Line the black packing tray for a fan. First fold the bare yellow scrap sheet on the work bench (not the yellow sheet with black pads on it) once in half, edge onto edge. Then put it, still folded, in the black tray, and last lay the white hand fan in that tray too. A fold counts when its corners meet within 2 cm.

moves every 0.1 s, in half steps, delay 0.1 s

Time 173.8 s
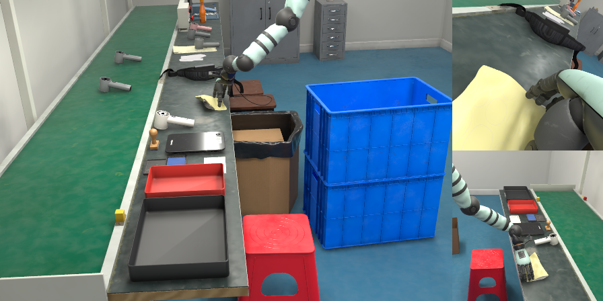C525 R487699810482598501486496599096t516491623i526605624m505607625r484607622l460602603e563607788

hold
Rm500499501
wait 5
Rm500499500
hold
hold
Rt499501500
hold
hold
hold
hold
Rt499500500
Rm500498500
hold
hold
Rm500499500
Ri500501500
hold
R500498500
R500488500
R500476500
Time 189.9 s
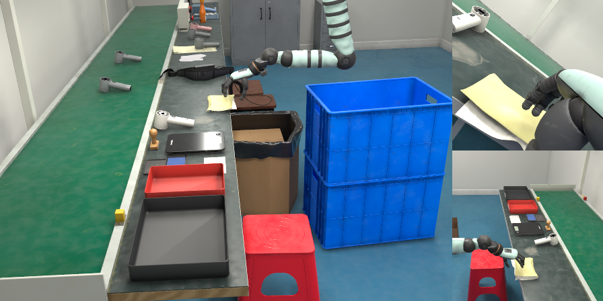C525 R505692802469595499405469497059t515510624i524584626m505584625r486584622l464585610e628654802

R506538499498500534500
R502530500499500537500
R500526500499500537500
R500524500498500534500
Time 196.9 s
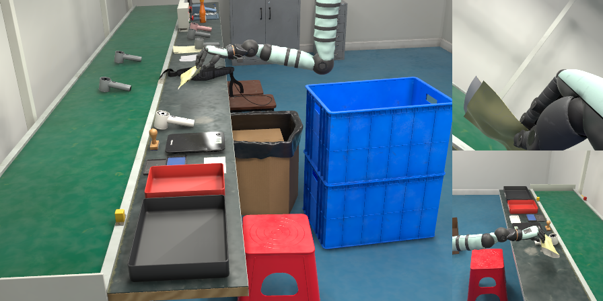C525 R469655793429569491431428491000t515534625i520548625m505549626r489547622l472548609e603657798

B501532500
B501537500
B500541500
B500544501
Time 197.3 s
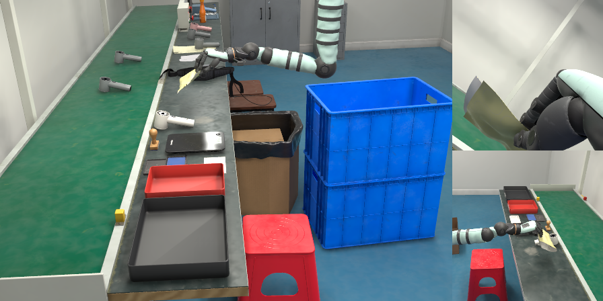C525 R469655778429569490431428491000t515534625i520548625m505549626r489547622l472548609e603657784

B500547501
B501550500
B501554500
B500557500
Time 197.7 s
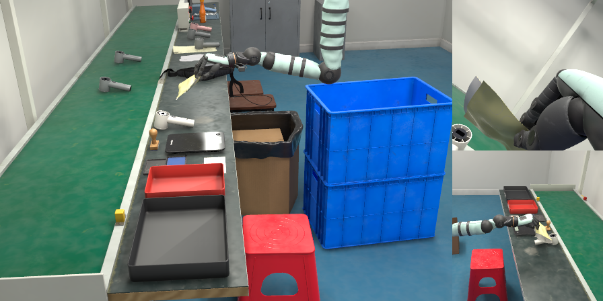C525 R470655757429569490431428491000t515534625i520548625m505549626r489547622l472548609e604657763

B500560500
B500562500
B500565500
B500567500
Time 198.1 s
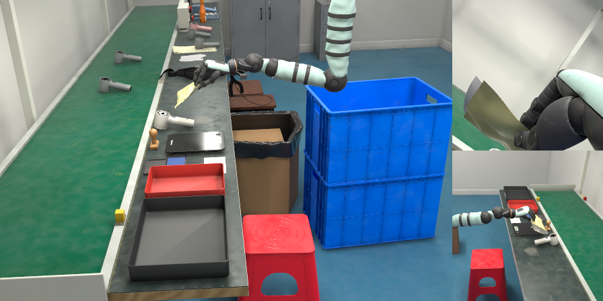C525 R470655729429569490431428491000t515534625i520548625m505549626r489547622l472548609e604657737

B500568501
B500570501
B500572500
B500573500
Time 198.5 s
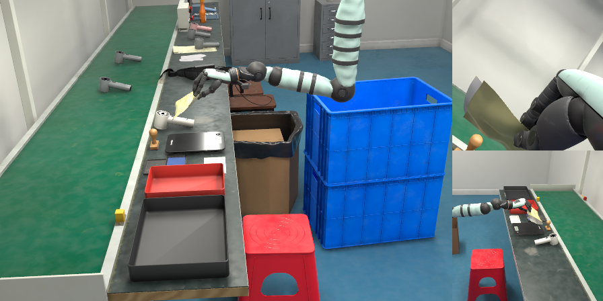C525 R471655699429569490431428490000t515534625i520548625m505549626r489547622l472548609e606657706

B500573500
B501574500
B501574500
B500574501
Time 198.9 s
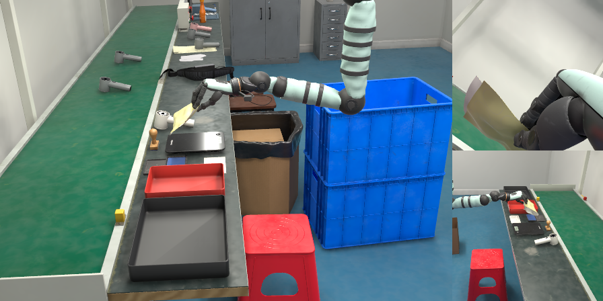C525 R472655666429569490431428490000t515534625i520548625m505549626r489547622l472548609e607657674

B500573501
B500572500
B500572500
B500571500
